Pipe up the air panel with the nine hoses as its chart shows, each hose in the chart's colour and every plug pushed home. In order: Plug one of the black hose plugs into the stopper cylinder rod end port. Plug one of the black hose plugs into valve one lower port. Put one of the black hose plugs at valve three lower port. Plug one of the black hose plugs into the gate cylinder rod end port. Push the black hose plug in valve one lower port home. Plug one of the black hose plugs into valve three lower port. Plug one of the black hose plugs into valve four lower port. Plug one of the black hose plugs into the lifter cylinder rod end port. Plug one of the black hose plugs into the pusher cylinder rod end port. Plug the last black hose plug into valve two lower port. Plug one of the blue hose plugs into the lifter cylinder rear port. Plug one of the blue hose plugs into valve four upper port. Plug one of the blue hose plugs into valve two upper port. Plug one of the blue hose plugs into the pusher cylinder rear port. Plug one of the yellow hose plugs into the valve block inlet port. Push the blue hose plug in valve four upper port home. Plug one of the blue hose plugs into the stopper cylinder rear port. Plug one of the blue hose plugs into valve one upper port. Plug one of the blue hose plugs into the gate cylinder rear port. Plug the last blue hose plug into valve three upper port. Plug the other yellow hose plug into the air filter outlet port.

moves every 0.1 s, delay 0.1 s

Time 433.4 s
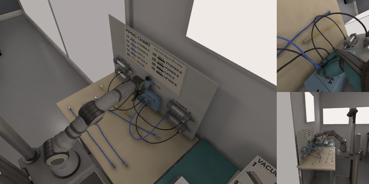C549 R509733439553583485447547571008t513528604i516548606m504549605e452666370

R508503506
R505502504
R503501502
hold
hold
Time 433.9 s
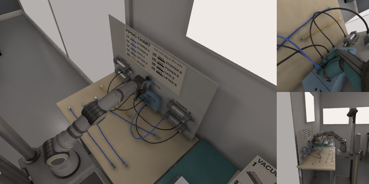C549 R511734441554583485447547571008t513528604i516548606m504549605e453669372

hold
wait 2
R502500500t501520492i500484493m499494497
R504500500t501519493i500485494m499495497
R505500501t501518493m500495498
R505500502m501497499
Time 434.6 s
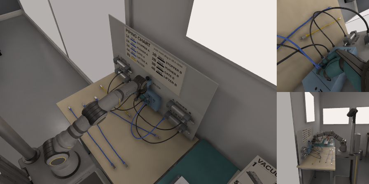C549 R512735441554583485447547571008t512528604i515548606m503549604e454669372

R505499503t501517494
R504499503m500496498
R503499502
Ri501486494
Rt501517494
